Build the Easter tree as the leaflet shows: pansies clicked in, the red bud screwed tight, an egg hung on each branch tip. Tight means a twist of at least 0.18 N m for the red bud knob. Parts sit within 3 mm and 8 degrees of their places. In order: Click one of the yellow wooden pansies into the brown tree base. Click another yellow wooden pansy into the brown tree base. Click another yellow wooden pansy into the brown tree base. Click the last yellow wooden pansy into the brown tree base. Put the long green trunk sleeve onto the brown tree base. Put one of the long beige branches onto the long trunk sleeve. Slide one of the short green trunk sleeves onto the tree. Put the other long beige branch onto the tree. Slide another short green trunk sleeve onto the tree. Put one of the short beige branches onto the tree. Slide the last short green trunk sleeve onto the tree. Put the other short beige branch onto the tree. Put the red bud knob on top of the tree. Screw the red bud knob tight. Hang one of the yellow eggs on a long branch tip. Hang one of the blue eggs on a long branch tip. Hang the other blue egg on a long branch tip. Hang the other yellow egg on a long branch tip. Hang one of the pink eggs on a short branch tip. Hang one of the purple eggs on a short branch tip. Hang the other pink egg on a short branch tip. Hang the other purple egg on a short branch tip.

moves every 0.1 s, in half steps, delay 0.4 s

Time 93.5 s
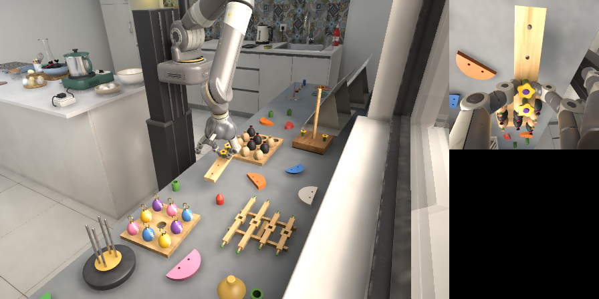C529 R497636492505596528414490550010t500483675i530599674m500517677r470604673e515486520

R583500538500504500500
R581500539500504500500
R580500541500504500500
R580500541500504497500
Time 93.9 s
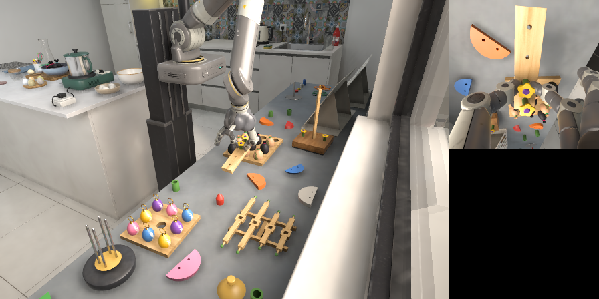C529 R517634500506596529416489553010t500484676i530595676m500518677r470604673e521483530

R580502541500504497500
R580502541500504500500
R581500539500504500500
R582500541499504498500
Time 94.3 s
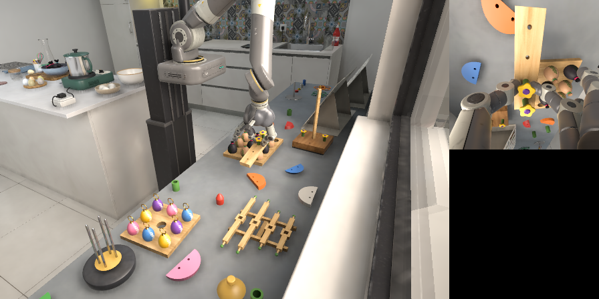C529 R533634508507596529418489556010t500484676i530595676m500518677r470604673e526483539

R578500542499504498500
R580498541500504500500
R583498538502504499500
R582500537
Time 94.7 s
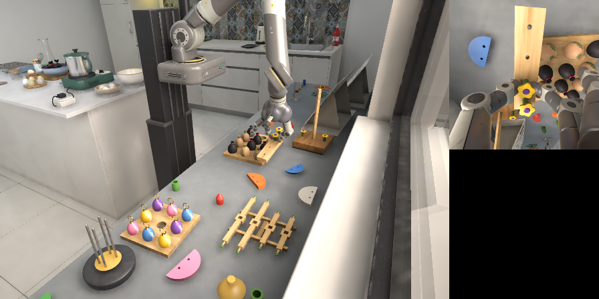C529 R551634517508596528419489558010t500484676i530595676m500518677r470604673e531484547

R576502536499504498500
R570506538
R562514541500502500500
R550522538
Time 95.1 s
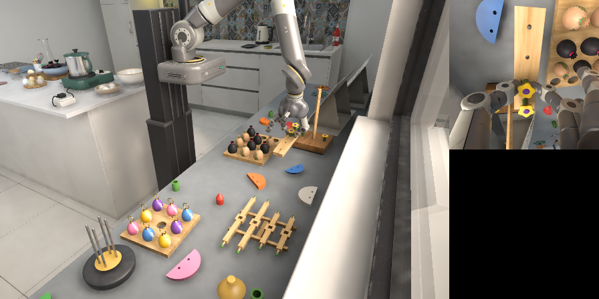C529 R569634525508595528421489560010t500484676i530595676m500518677r470604673e535487554

R538526534
R531526532
R526526528
R522524526
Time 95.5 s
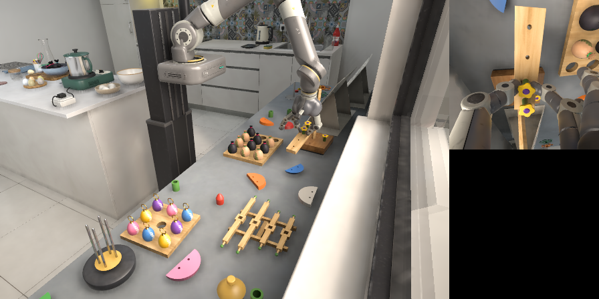C529 R583637533508596528422489562010t500484676i530595676m500518677r470604673e540492560

R518520524
R513516518t500505499i500499500m500495499r500504497
R512514513m500496499
R509510508t500499502i500529481m500503503r500521484
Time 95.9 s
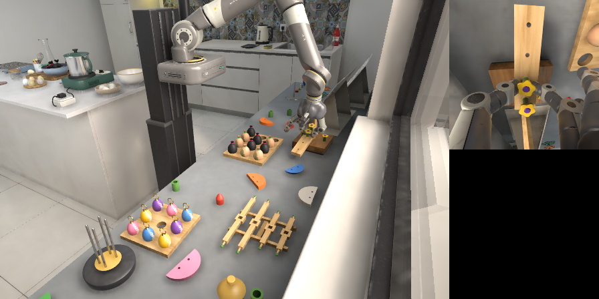C529 R589643540509596528422489562001t500487675i530595676m500512675r470604673e543497563

R505506506t500501502i500530481m500501503
R502502503t500502501
Rm500497501
Rm500495500
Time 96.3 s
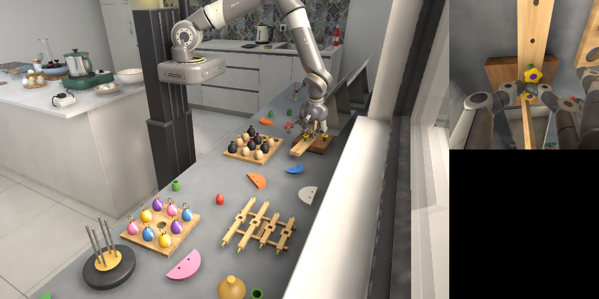C529 R592647543509596528422489562000t500489675i530608669m500511676r470610669e545500564

Rt500502499m500497499
Rt500506498i500497503m500492497r500500499
Rt500509497i500493506m500488495r500495504
R500498500r500492506
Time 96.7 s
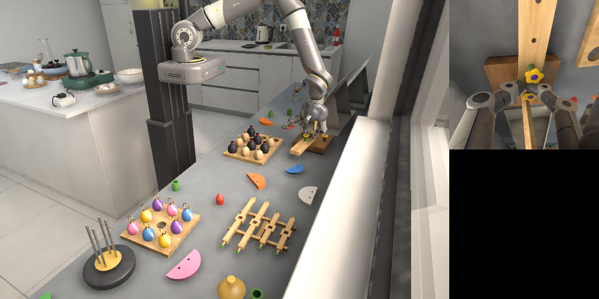C529 R592647543509596528422489562000t500490676i530624658m500511679r470622660e545500564

Ri500492506m500489495r500493505
R499498498t500507497i500492506m500488495r500495503
R498496497i500492506r500499501
R496496495i500492505r500501499
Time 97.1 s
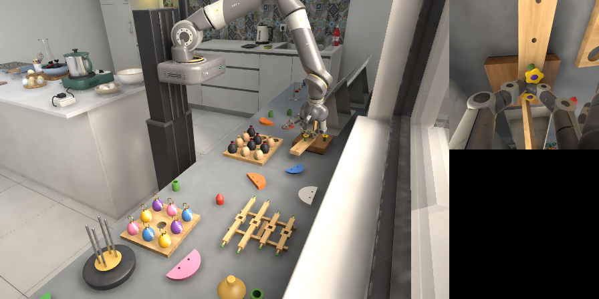C529 R592647543509596528422489562000t500491676i530619662m500510678r470615665e545500564

R495498496i500492505
R495498496i500494504
R498498497i500493504r500503498
R498498497
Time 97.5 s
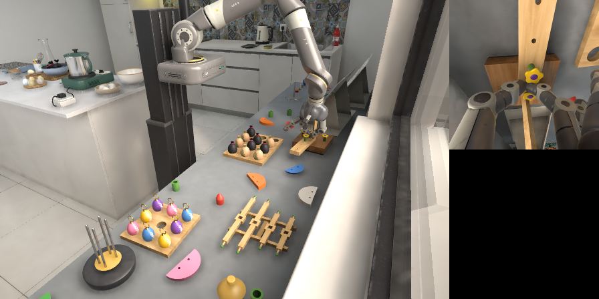C529 R592646543509596528422489562000t500492676i530610669m500510678r470606671e545499564

R496498495i500498501
Ri500498501
R498498497i500498501
R498498497
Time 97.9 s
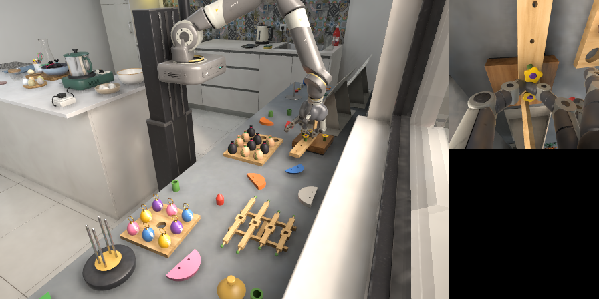C529 R591646542509596528422489562000t500492676i530602674m500510678r470604673e545499563

R498498497
R498498497i500498501
R498498497
hold
